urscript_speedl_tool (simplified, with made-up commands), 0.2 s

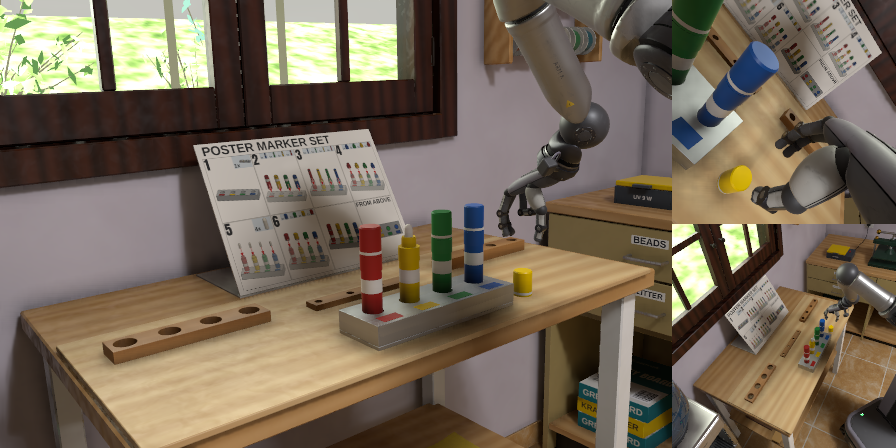R 298 250 1042, 0 100 0, -59 0 81, 46, tips 13 10 105, 20 68 105, 5 69 105, -8 34 55. Base. Camera 365, -1 21 98, 100 4 0

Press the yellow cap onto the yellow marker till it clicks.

speedl(in_tool([-0.002, 0.001, 0.101, 0.00, 0.00, 0.00]), a=5)
rq_move(109)
set_thumb([0.000, 0.000, 0.000])
set_index([0.000, 0.000, 0.000])
set_middle([0.000, 0.000, 0.000])
set_ring([0.000, 0.000, 0.000])
set_base([0.000, 0.000, 0.00])
